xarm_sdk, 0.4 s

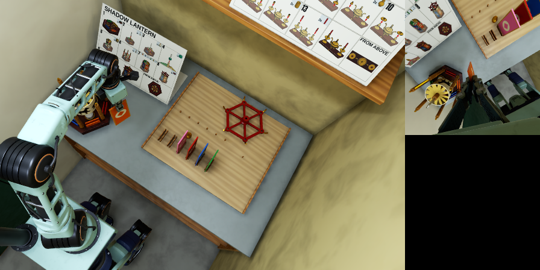R 457 139 284, 0 -1 -100, -31 -95 1, 4. Base. Camera 156 -275 1321, 34 9 -93, 53 -84 12
arm.set_servo_cartesian([457.2, 138.5, 283.9, 179.4, 0.1, -18.1])
arm.set_gripper_position(24)
base.move(0.0, 0.0, 0.0)

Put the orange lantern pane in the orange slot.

arm.set_servo_cartesian([419.2, 239.0, 335.2, 179.6, 0.4, -27.3])
arm.set_gripper_position(0)
base.move(0.0, -0.1, 0.0)
